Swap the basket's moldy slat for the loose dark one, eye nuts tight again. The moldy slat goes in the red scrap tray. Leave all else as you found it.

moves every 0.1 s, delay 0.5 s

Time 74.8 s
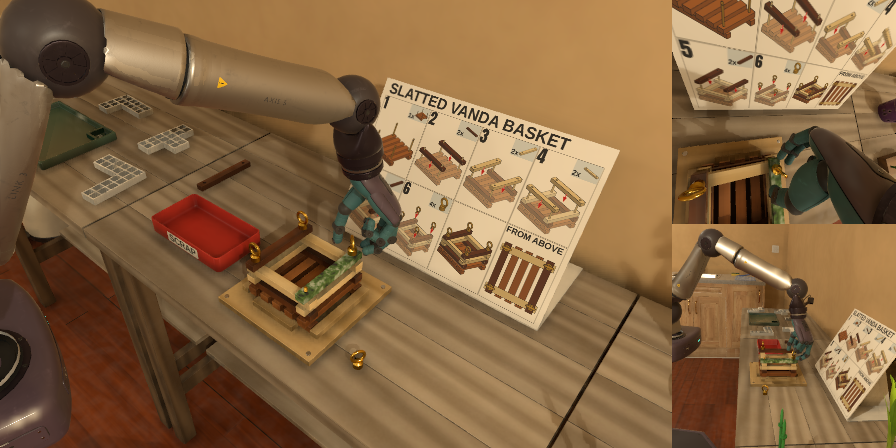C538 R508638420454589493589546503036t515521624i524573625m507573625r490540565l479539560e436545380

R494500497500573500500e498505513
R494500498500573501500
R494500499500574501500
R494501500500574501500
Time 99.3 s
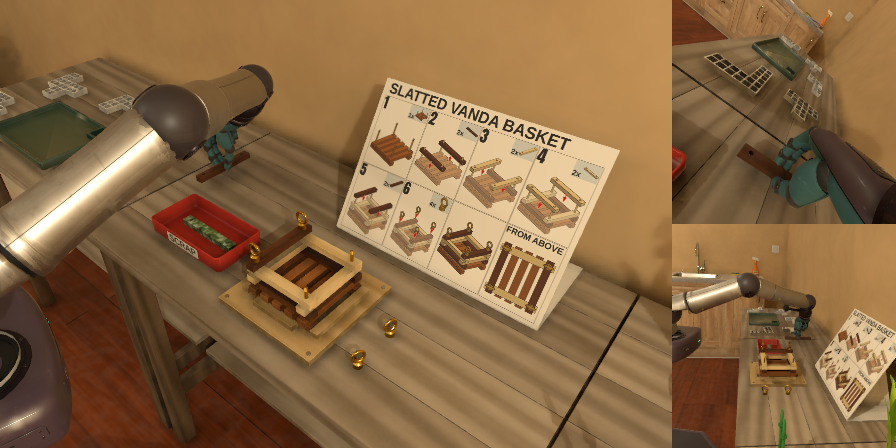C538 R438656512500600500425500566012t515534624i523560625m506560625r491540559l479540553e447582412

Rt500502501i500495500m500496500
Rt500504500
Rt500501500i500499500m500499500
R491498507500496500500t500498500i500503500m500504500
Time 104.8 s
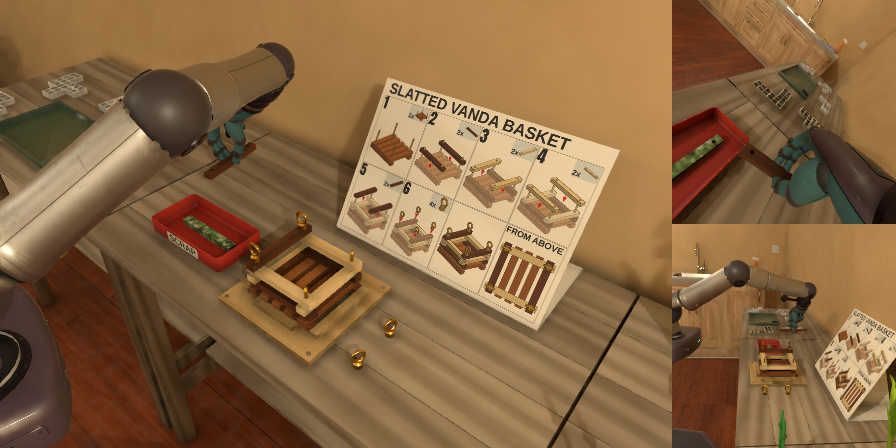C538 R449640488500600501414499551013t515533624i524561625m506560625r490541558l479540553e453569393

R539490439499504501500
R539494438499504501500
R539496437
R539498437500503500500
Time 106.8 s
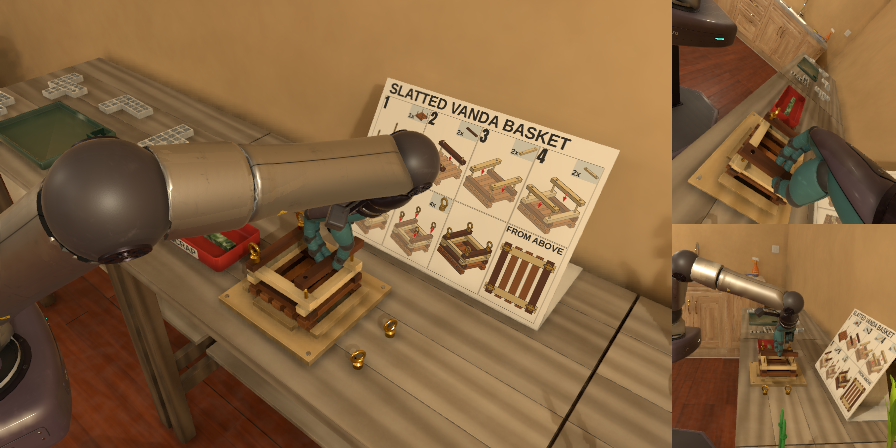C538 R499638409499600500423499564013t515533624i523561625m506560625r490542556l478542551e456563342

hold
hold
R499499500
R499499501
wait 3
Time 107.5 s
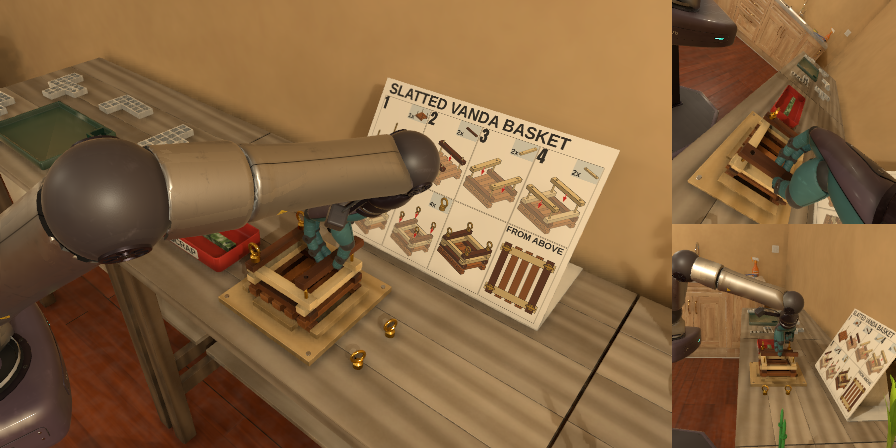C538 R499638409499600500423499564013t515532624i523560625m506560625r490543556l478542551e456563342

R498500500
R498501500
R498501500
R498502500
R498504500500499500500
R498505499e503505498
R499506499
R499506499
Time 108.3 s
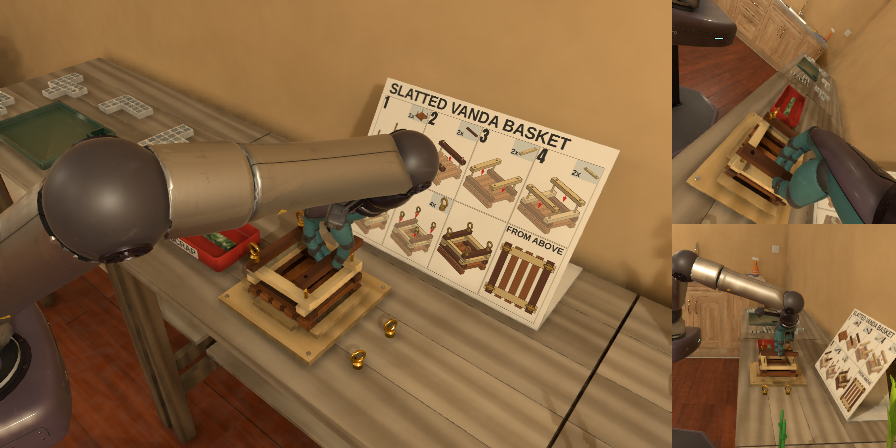C538 R498638410499600500423499564013t515532624i523560625m506560625r490543556l478542551e456563342

R499506500
R499506500
R499506500
R499506500
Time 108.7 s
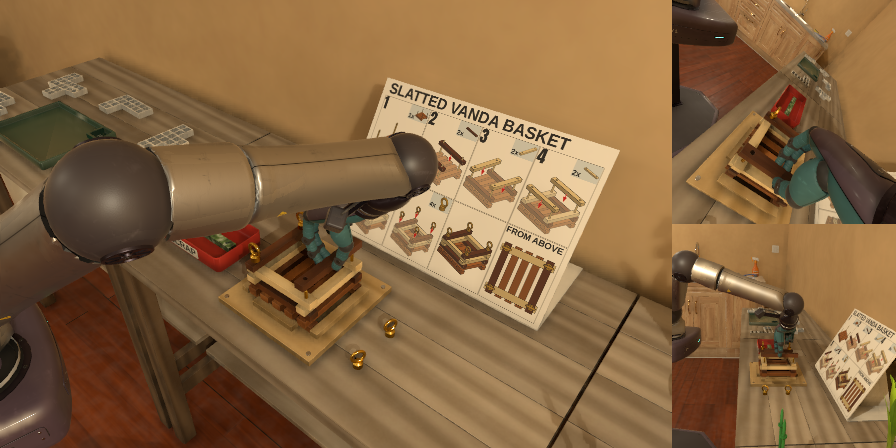C538 R498639410499600500423499564013t515532624i523560625m506560625r490543556l478542551e456564342

R499506500
R499506500
R499506500
hold
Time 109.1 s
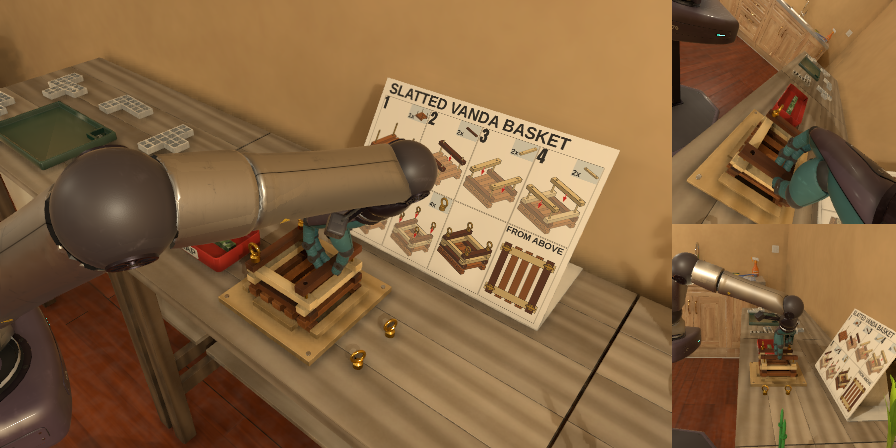C538 R498641410499600500423499564013t515532624i523560625m506560625r490543556l478542551e457565341

hold
hold
hold
hold
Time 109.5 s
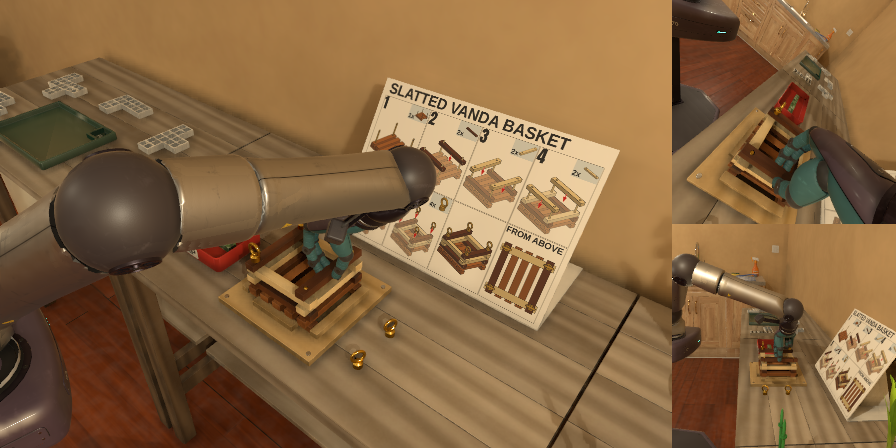C538 R498644410499600500423499564013t515532624i523560625m506560625r490543556l478542551e458566341

Rt500508498i500496499m500495498
Rt500501500i500500501m500499500
Rt500498500i500502500m500502500
Rt500496500i500504500m500504500
Rt500491500i500510500m500511500r500499502l500499501
Ri500509500r500498504l500500503
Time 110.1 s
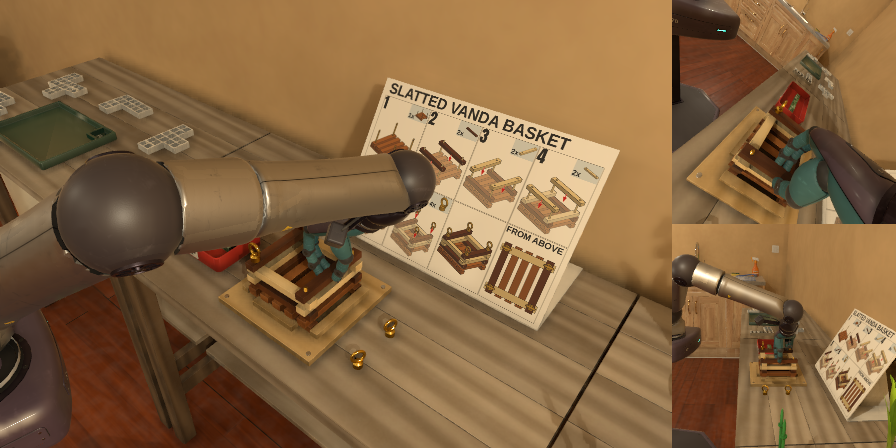C538 R498645410499600501423499564013t515532624i523560625m506560625r490543556l478542551e458566341

Rt500495500r500499503l500499503
Rt500499500r500499506l501498506
hold
Rr500499505l500500503
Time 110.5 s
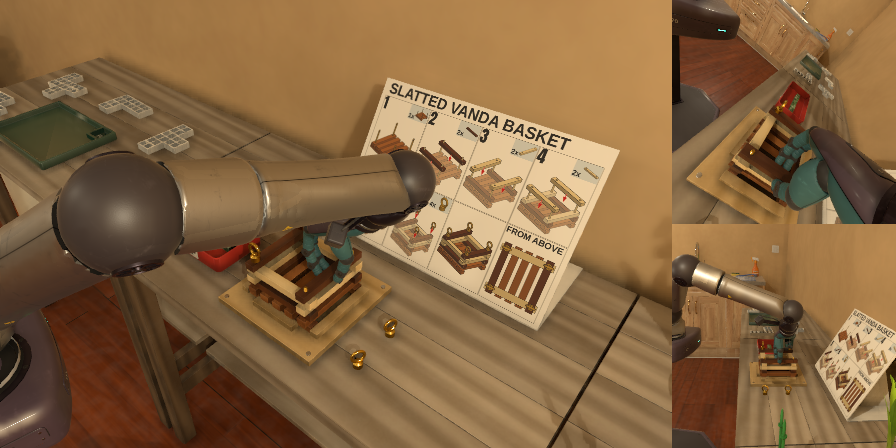C538 R498645410499600500423499564020t515528624i523564625m506563625r490543556l478542551e458566341

R499491499r500500502l500500502
R499475499r500500502
R501458495500502500500r500500501
R505447486500505500500
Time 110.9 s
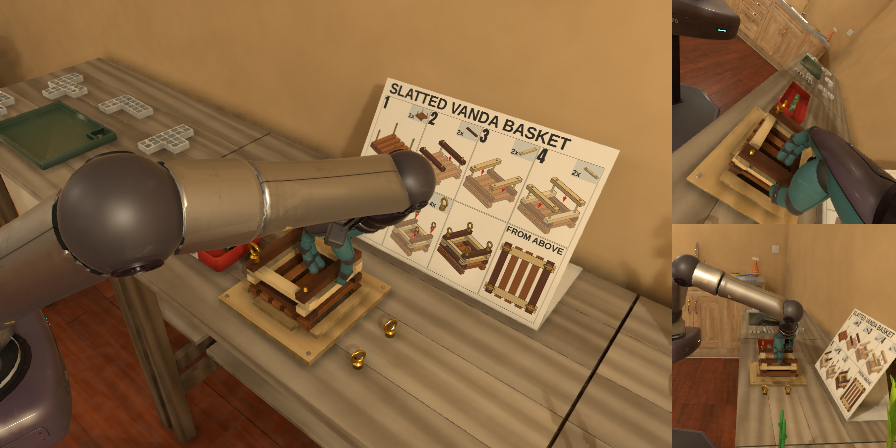C538 R498645410499600500423499564035t514522624i523571625m506572625r490541562l478540556e458566341

R511453471501510501500
R518469454502515501500
R521494445502520502500
R521519445502524502500
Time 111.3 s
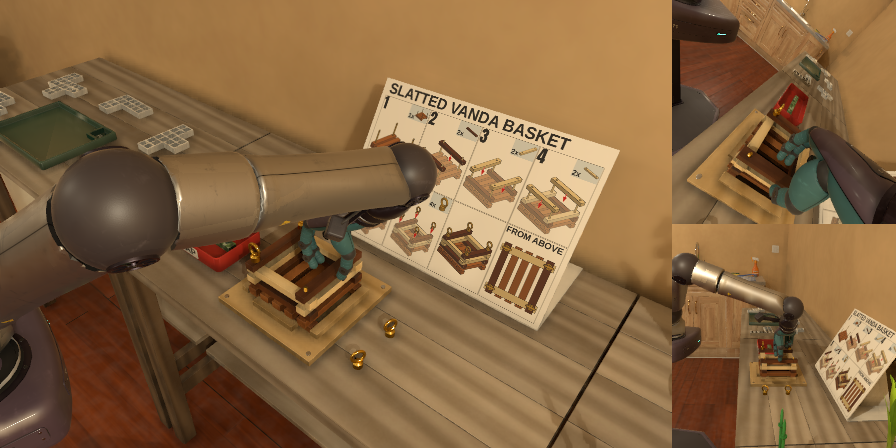C538 R498640410499600501423499564035t514522624i523571625m506572625r490540566l478539559e457565341

R517538455503523502500
R511548469503520502500
R506547482502514501500
R502540491501509500500
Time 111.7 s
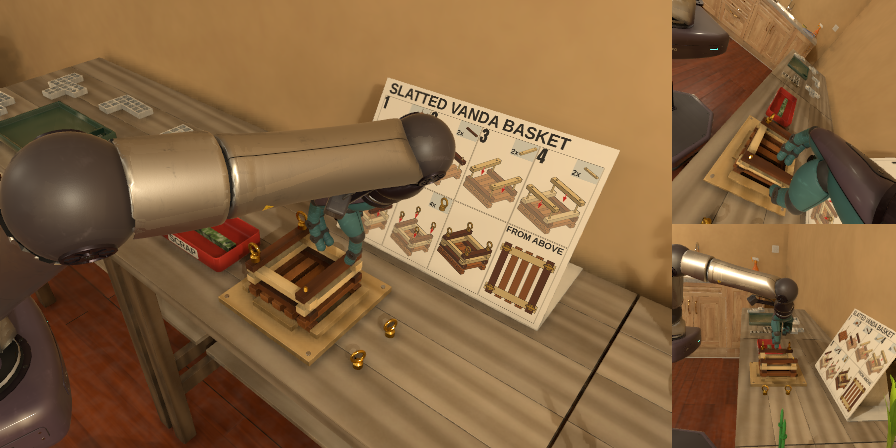C538 R502626399499600502432498573035t514522624i523571625m506572625r490540566l478539559e451559337

R500528497500504500500
R499515499
hold
hold
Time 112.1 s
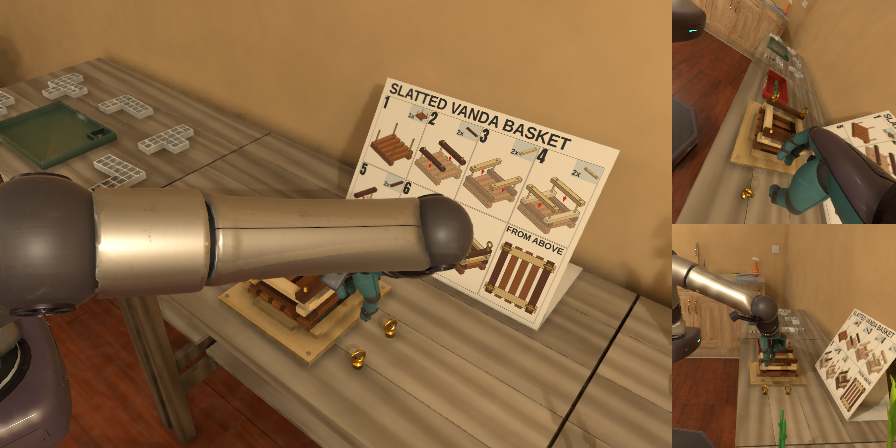C538 R508639385497600506453493588035t514522624i523571625m506572625r490540566l478539559e449562326

hold
hold
hold
hold
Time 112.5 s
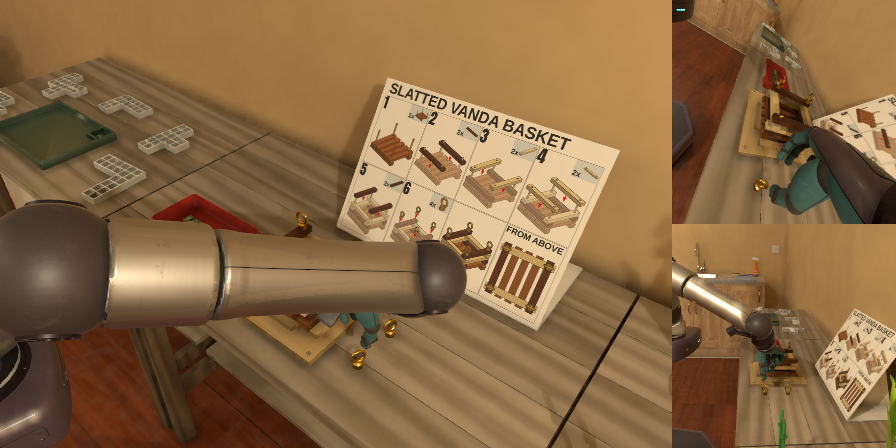C538 R509648383497600506458493590035t514522624i523571625m506572625r490540566l478539559e451566323

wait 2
R499508499500499500500
R499518498500498499500
R499526498
R499528499500498500500
R499526499
R500522499500499500500
R499513500
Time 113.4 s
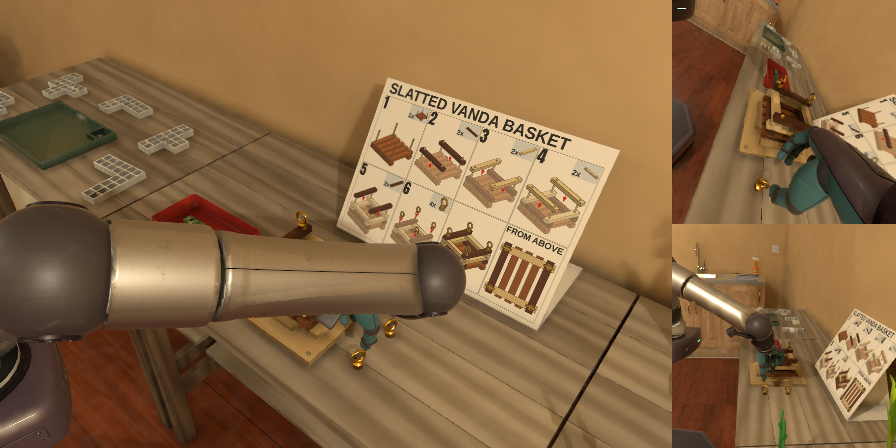C538 R508649383497600506457493590035t514522624i523571625m506572625r490540566l478539559e451566323

R499506500
hold
hold
hold
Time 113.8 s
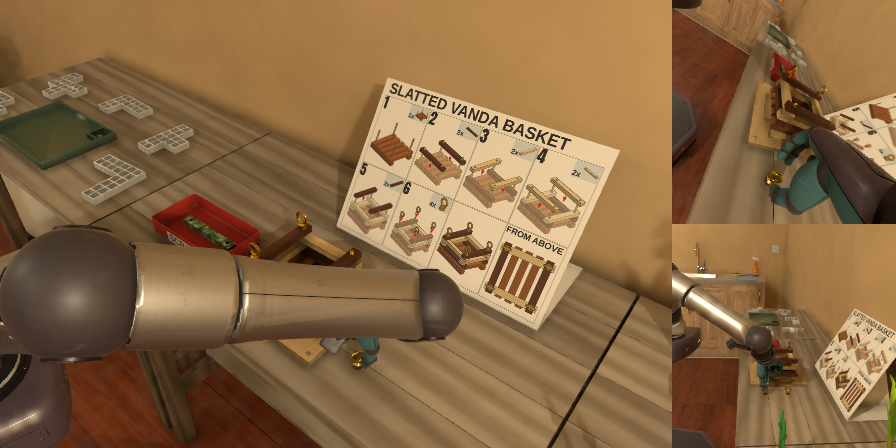C538 R509659383497600506455493589035t514522624i523571625m506572625r490540566l478539559e454571323

Rt501505500i500496500m500495500
hold
Rt500505500i500496500m500495500
Rt500504500i500496500m500495500
Rt500504500i500496500m500495500
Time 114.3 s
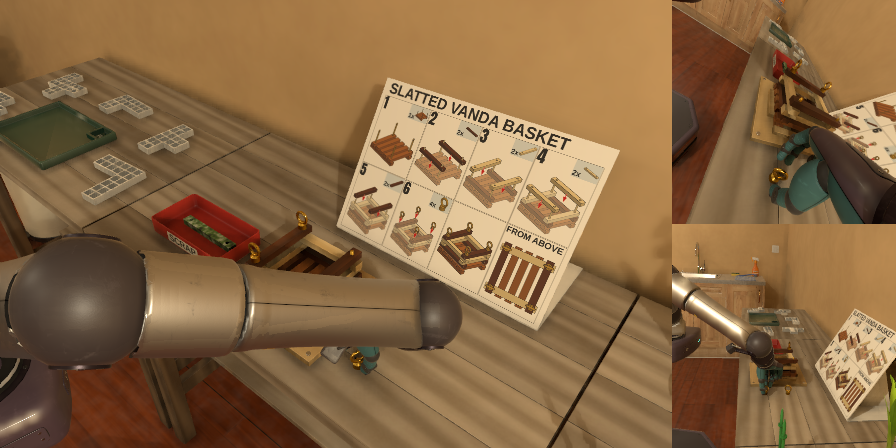C538 R509662383497600506455493589035t514522624i523571625m506572625r490540566l478539559e455573323

Rt500504500i500495500m500495500
Rt500504500i500495500m500495500
Rt500504500i500495500m500495500
Rt500504500i500495500m500495500
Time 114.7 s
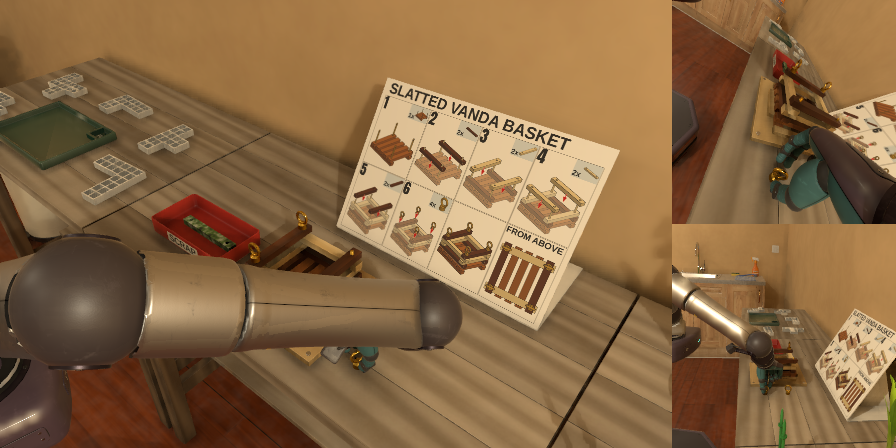C538 R509662383497600506455493589024t515527624i523567625m506566625r490540566l478539559e455573323

Rt500504500i500495500m500495500
Rt500504500i500495500m500495500
Rt500504500i500495500m500495500
Rt500505500i500495500
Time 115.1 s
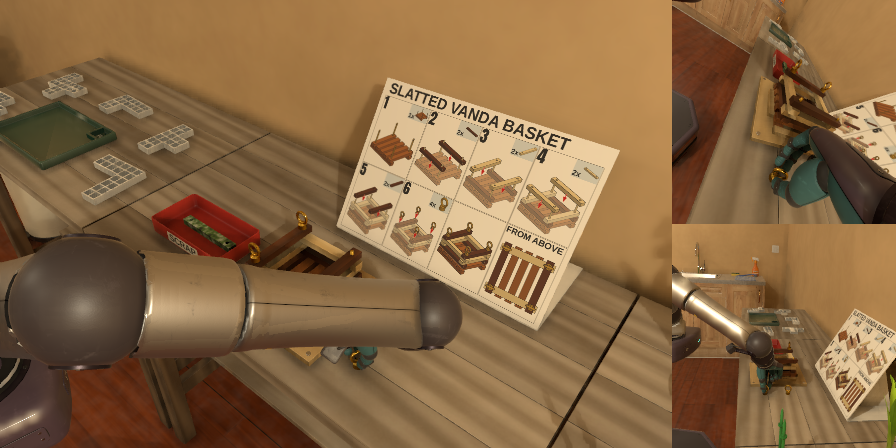C538 R509662383497600506455493589013t515532624i523561625m506560625r490540566l478539559e455573323

Rt500505500
Rt500506498i499497498m499497498r500500499
Rt501511495i498494497m499494496r500500497l501500498
R499499500t502516493i498492496m499491495
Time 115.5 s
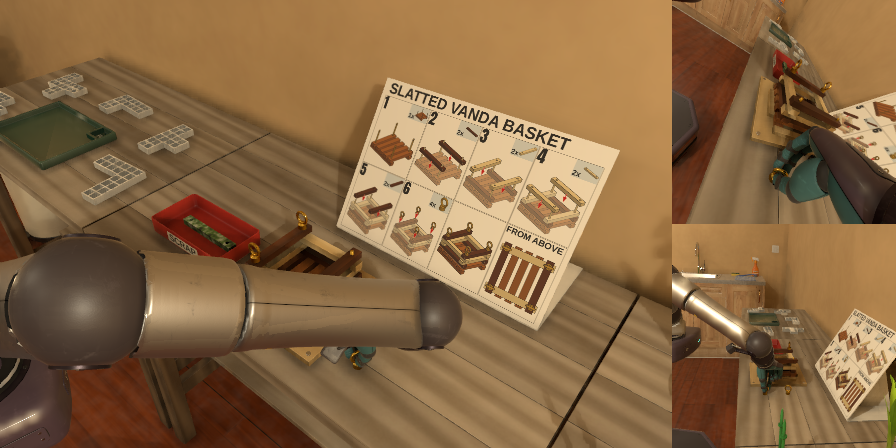C538 R509662383497600506455493589002t515537624i523555626m506553626r490540566l478539559e455573323

R499496500r500500497l501501497
R499492500t501515494r500500497
R499486500i498492497r500500497l500500498
R499482500r500500497l500500498
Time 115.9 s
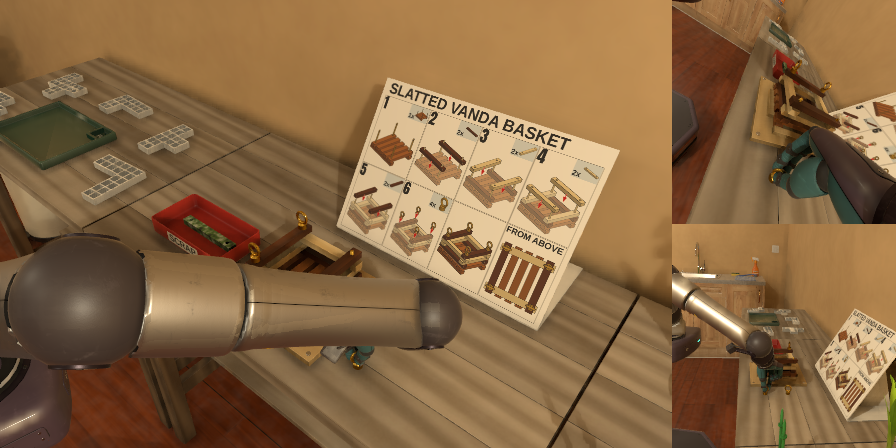C538 R509661383497600506455493589000t515540625i523552625m506552626r490540566l478539559e455573323

R499482500
R499487501r500501497l500501498
R498492500
Rr500501498l500501498
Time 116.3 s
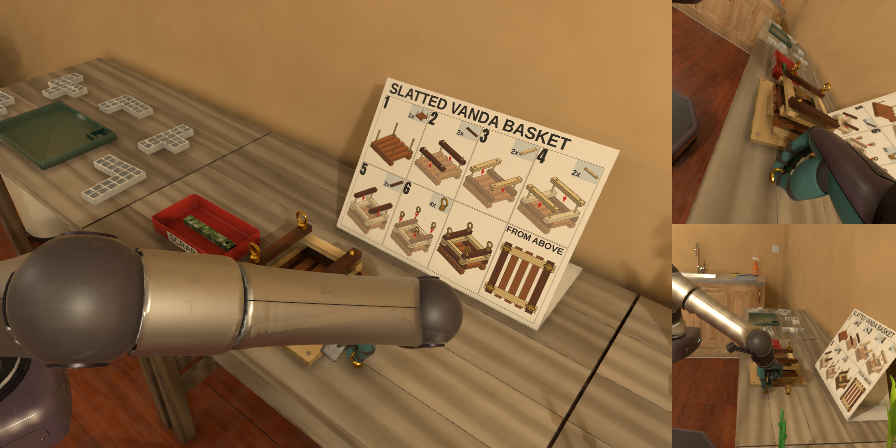C538 R509661383497600506455493589000t515541624i523552625m506551625r490540562l479540556e455572323

R499498500
hold
Rt501514495r500501499l500500499
hold
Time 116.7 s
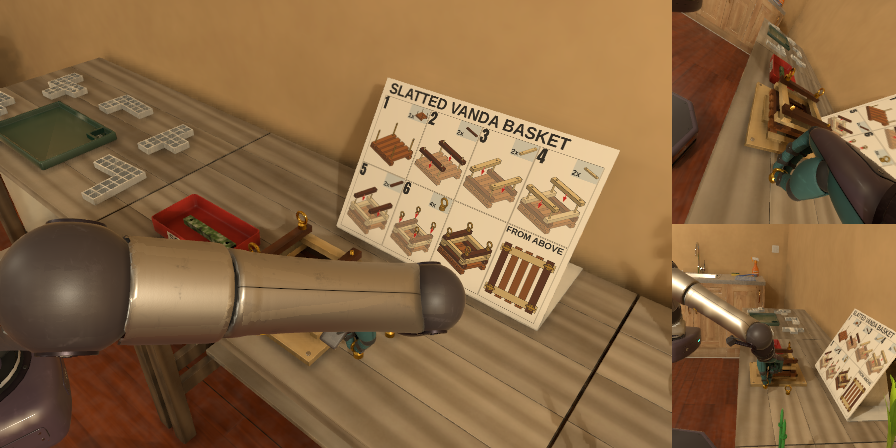C538 R509655383497600506455493589000t515541623i523552625m506551625r490541558l478541553e453570323

hold
R498485501r499501499
R496470502500498500500
R491453506501495500500
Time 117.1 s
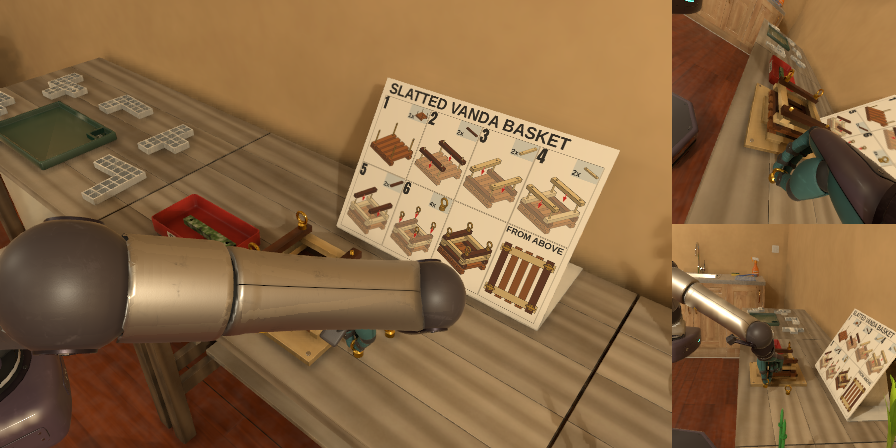C538 R509654383497600506455493589000t515541623i523552625m506551625r490541557l478541552e453569323

R486445511502491500500
R481442516503488501500e489482506
R476444520503486502500
R467458526503485502500
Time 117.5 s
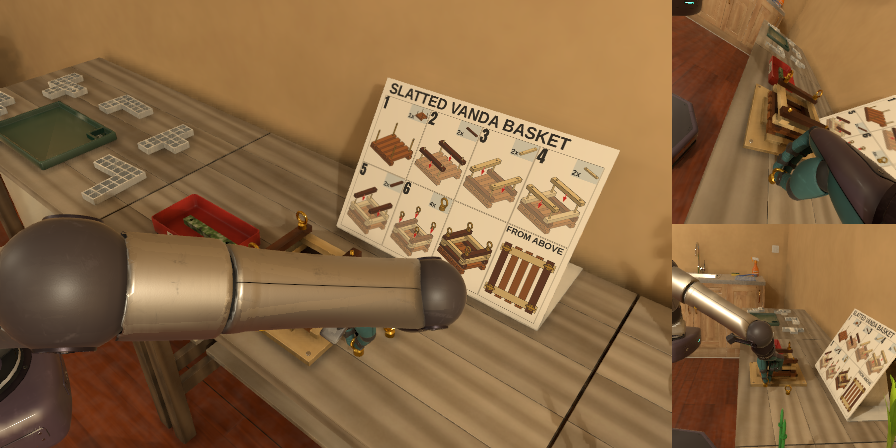C538 R509652383497600506455493589000t515542624i523552625m506551625r490542556l478541551e453569323

R460474532502486502500
R462495531502488502500
R470511524502491501500
R482521514501495501500
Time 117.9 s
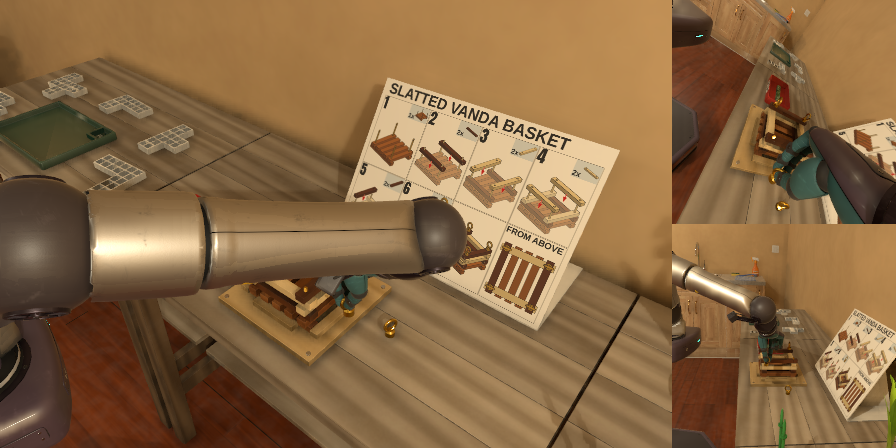C538 R504634387496600508446491583000t515542624i523552625m506551625r490543556l478541551e448562325

R491523506
R496516502
R499508500
hold
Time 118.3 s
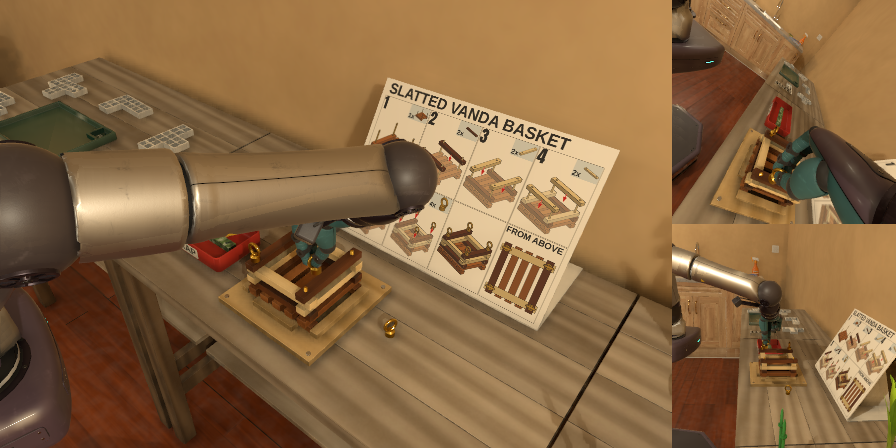C538 R492626397492599510433488574000t515542624i523552625m506551625r490543556l478541551e445557328

hold
hold
hold
hold
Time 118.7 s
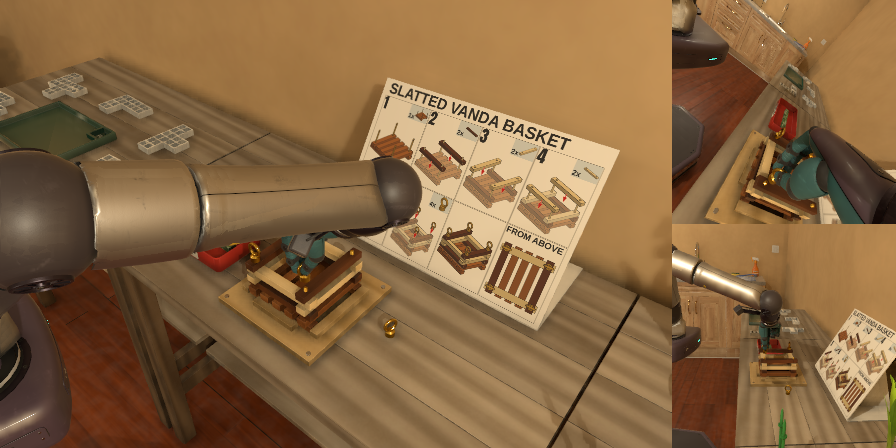C538 R489633400491599510431487571000t515542624i523552625m506551625r490543556l478541551e447558329

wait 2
R498502500
R498505499
R498508499
R499509499
R499508500
R499506500
R499504500
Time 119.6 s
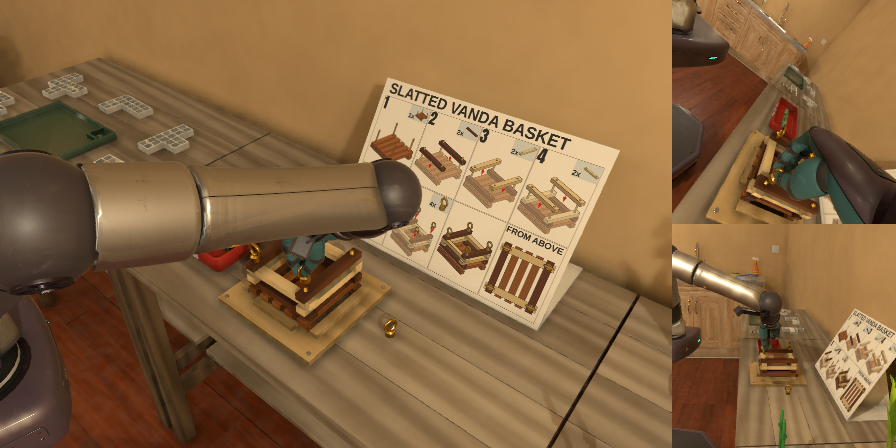C538 R489634400491599510431487571000t515542624i523552625m506551625r490543556l478541551e447559328

R499503500
hold
hold
Rt500509496i499494497m500494496
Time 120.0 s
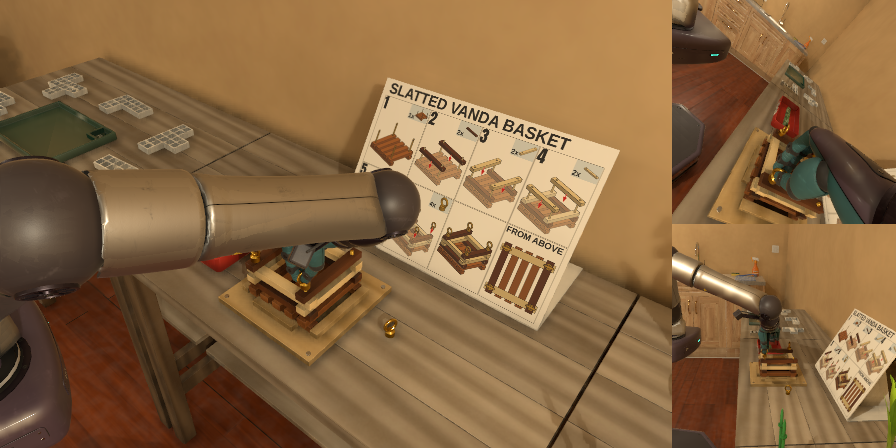C538 R489637399491599510431487571000t515542624i523552625m506551625r490543556l478541551e448560328

Rt500503499i500498499m500498499
Rt500499500i500501500m500501500
Rt500497500i500503500m500503500
Rt500494500i500505500m500505500
Rt500480501i500517500m499519500r500500503l501499504
R499500500t500476500i500518500m500519500r500499504l500499503
Rt500485500i500513500m500513500r500498507l501498506
